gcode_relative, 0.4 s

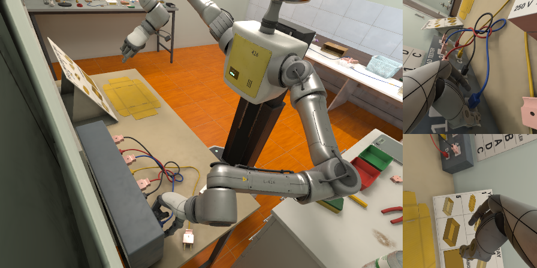R 517 -359 253, 31 -46 -83, 82 57 -1, 30, tips 13 19 134, 16 83 135, 7 47 80, -11 43 71. L 707 333 68, 50 0 -86, -5 100 -3, 32, tips 13 -17 134, 16 -85 135, 7 -47 80, -11 -43 71. Base. Camera 834 571 686, -50 -54 -67, -81 57 14

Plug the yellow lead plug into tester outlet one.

T1 G91 G1 X-0.4 Y0.0 Z0.2 A0.0 B0.0 C0.0 S29.7
T2 G91 G1 X-25.4 Y12.2 Z26.4 A0.3 B-0.4 C8.7 S32.8
